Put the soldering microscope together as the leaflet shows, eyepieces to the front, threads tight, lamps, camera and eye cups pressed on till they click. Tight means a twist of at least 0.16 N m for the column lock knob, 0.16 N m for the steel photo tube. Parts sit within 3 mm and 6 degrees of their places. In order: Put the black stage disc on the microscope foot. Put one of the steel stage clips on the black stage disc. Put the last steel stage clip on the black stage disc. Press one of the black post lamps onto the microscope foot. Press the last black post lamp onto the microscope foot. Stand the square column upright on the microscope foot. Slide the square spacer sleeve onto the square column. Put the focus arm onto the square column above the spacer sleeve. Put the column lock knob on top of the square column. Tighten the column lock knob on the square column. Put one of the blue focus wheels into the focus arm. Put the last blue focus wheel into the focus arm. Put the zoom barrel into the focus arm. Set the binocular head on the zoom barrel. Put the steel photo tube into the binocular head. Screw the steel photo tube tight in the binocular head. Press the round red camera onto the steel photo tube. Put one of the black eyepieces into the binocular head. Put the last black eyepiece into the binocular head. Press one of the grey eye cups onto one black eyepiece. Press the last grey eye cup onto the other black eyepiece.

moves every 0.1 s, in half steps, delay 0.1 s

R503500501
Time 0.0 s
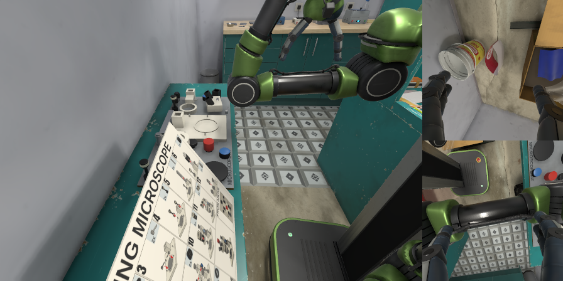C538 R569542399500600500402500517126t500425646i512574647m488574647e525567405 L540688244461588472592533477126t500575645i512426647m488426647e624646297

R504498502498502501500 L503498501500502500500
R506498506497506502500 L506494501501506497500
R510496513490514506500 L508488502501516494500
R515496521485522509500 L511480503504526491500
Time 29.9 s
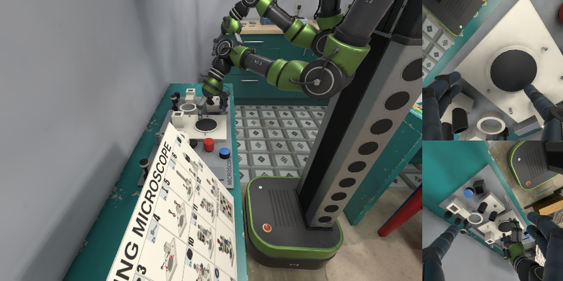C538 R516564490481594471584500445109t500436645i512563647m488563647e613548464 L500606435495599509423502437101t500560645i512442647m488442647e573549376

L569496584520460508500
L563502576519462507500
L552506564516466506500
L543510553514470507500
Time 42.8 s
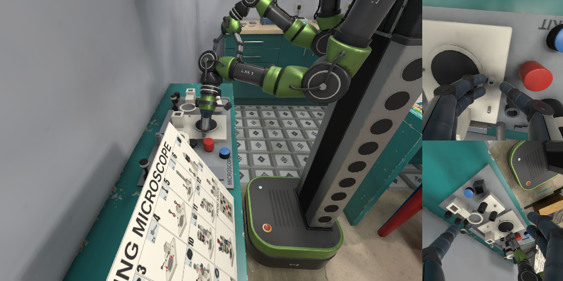C538 R516564490481594471584500445109t500436645i512563647m488563647e613548464 L491610408487599510492509401021t500520646i512481647m488482647e572549372

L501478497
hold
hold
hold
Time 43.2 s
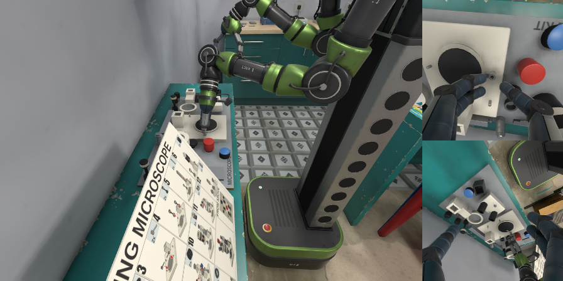C538 R516564490481594471584500445109t500436645i512563647m488563647e613548464 L491606408488599510492509401021t500520646i512481647m488482647e572549372

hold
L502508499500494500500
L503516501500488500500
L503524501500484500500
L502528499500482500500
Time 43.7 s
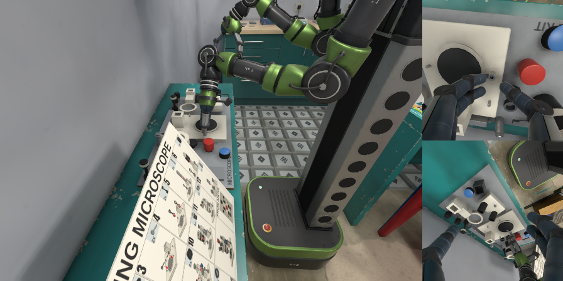C538 R516564490481594471584500445109t500436645i512563647m488563647e613548464 L492607408487599509495509401021t500520646i512481647m488482647e571549372

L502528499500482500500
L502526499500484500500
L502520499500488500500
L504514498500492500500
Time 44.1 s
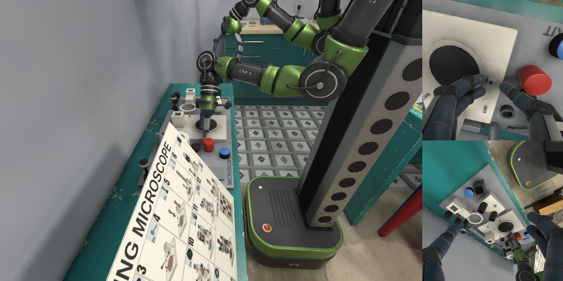C538 R516564490481594471584500445109t500436645i512563647m488563647e613548464 L492612408487599508504509400021t500520646i512481647m488482647e570549373

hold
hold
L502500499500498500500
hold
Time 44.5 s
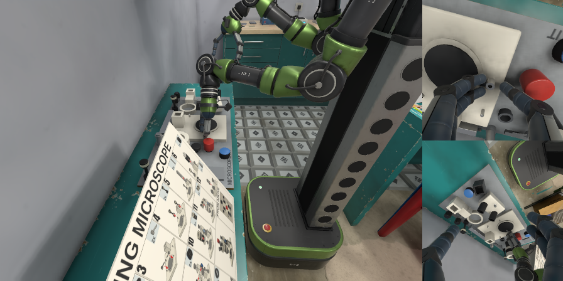C538 R516564490481594471584500445109t500436645i512563647m488563647e613548464 L492614408486599507508509401021t500520646i512482647m488482647e569549374

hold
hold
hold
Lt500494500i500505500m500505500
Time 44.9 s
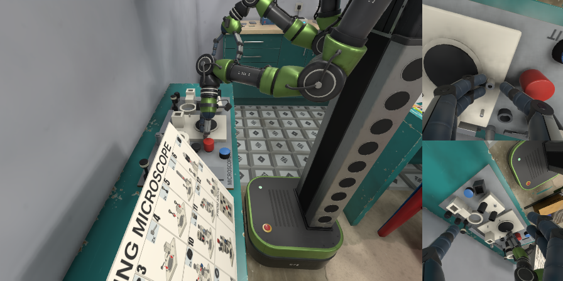C538 R516564490481594471584500445109t500436645i512563647m488563647e613548464 L492614408487599507508508401021t500520646i512482647m488482647e569549374

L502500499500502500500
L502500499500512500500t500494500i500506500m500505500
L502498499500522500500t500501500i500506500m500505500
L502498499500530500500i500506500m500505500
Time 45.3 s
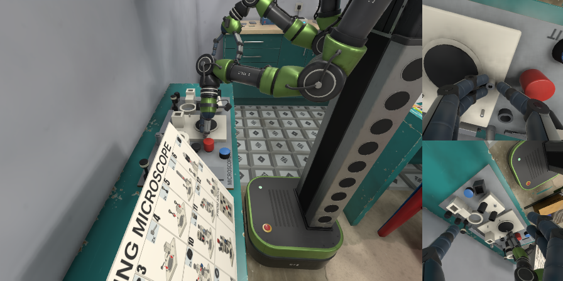C538 R516564490481594471584500445109t500436645i512563647m488563647e613548464 L492614408487599507507508401011t500514646i512486647m488486647e569549374

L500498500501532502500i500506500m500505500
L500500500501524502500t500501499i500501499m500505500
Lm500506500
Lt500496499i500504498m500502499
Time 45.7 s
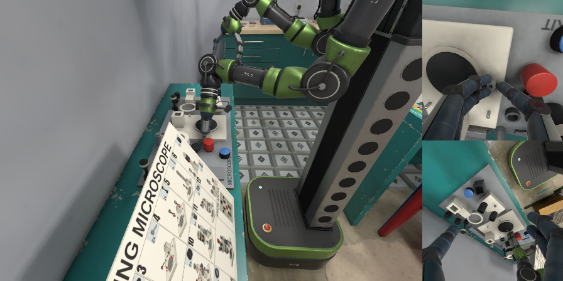C538 R516564490481594471584500445109t500436645i512563647m488563647e613548464 L492614408488599510491509401009t500517646i512490648m488491647e571549372

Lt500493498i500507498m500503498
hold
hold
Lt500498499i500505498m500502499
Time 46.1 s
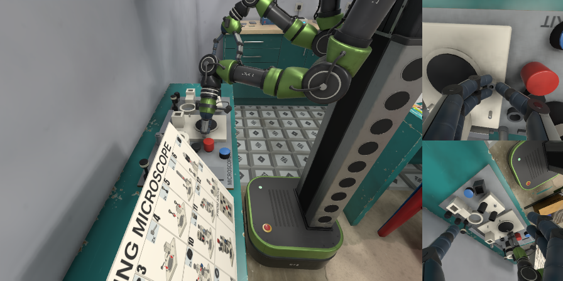C538 R516564490481594471584500445109t500436645i512563647m488563647e613548464 L492614408488599510489509401003t500513644i512491647m488493646e572549372

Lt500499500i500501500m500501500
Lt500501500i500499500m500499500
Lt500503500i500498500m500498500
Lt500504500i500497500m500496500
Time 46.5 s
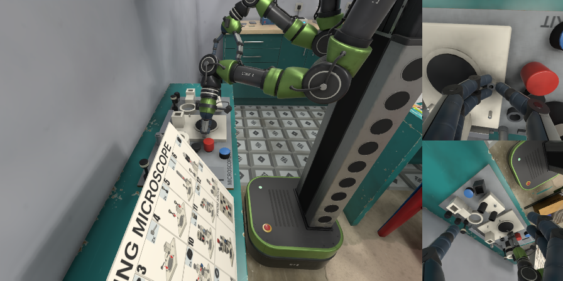C538 R516564490481594471584500445109t500436645i512563647m488563647e613548464 L492614408488599510489509401004t500513645i512490647m488492647e572549372

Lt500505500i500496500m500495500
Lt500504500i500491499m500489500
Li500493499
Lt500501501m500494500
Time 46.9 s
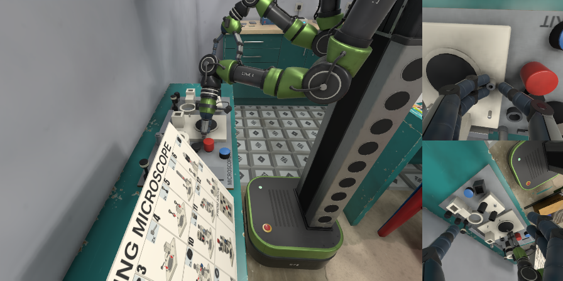C538 R516564490481594471584500445109t500436645i512563647m488563647e613548464 L492614408488599510489509401015t500518645i512486647m488487646e572549372

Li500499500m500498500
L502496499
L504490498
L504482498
